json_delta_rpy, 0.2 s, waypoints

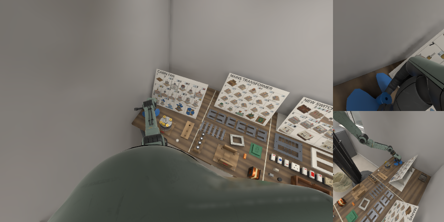R 737 -83 44, 0 0 -100, 95 -30 0, 10, tips 20 35 149, 21 77 150, 8 53 79, -14 50 71. Base. Head -17 57. Camera 98 -21 1001, 51 -16 -84, -30 -95 0

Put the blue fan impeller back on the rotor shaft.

{"arm": {"position": {"x": -5.0, "y": -2.2, "z": 33.2}, "rotation": {"roll": 0.0, "pitch": 0.0, "yaw": 0.1}, "grip": 0.00, "thumb": {"thumb_x": 2.0, "thumb_y": 14.5, "thumb_z": -4.0}, "index": {"index_x": 2.0, "index_y": -13.5, "index_z": -4.0}, "middle": {"middle_x": 0.0, "middle_y": 0.5, "middle_z": -2.2}, "ring": {"ring_x": 0.0, "ring_y": 0.6, "ring_z": -2.1}}}
